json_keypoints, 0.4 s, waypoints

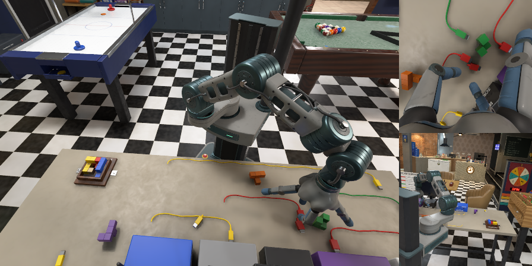R 351 439 85, 0 0 -100, 99 16 0, 33, tips 0 -26 158, 124 0 138, 0 26 158, -124 0 138. Base. Camera 748 293 695, -59 -37 -72, -54 84 1
{"arm": {"points": [351.3, 438.5, 205.4, 324.7, 434.6, 85.5, 376.8, 442.9, 85.3], "thumb": [0.0, -25.9, 157.7], "index": [123.9, 0.0, 138.3], "middle": [0.0, 25.9, 157.7], "ring": [-123.9, 0.0, 138.2]}, "base": [0.0, 0.0, 0.000]}

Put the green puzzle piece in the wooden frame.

{"arm": {"points": [331.1, 502.7, 189.1, 305.2, 499.2, 69.0, 357.9, 506.7, 69.2], "thumb": [0.0, -25.8, 157.6], "index": [123.5, 0.0, 138.1], "middle": [0.0, 26.1, 158.1], "ring": [-123.1, 0.0, 138.6]}, "base": [0.1, 0.0, 0.000]}
